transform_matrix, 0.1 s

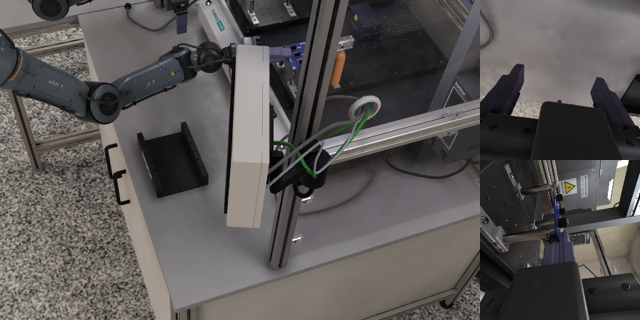R 796 -188 259, 97 -25 1, 0 0 100, 1. L 575 101 202, 0 0 -100, 0 -100 0, 94. Camera 164 -1332 1486, 25 55 -80, 94 -35 6
right matrix: 0.254 -0.004 0.967 0.796 0.967 0.004 -0.254 -0.188 -0.003 1.000 0.005 0.259; gripper: 0.001
left matrix: 1.000 0.000 0.000 0.575 0.000 -1.000 0.000 0.101 0.000 0.000 -1.000 0.202; gripper: 0.094

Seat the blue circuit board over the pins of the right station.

right matrix: 0.252 -0.004 0.968 0.796 0.968 0.004 -0.252 -0.187 -0.003 1.000 0.005 0.253; gripper: 0.000
left matrix: 1.000 0.000 -0.001 0.575 0.000 -1.000 0.000 0.102 -0.001 0.000 -1.000 0.202
